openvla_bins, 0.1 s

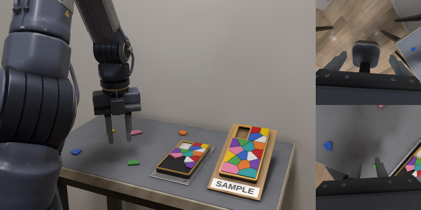R -96 80 921, 4 93 35, 98 -10 15, 33. L -512 -88 815, 0 94 33, 93 -12 35, 110. Base. Camera 437, 0 -94 -33

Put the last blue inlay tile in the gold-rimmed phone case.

108 130 133 127 143 135 78 128 128 128 128 128 128 255 128 128 128
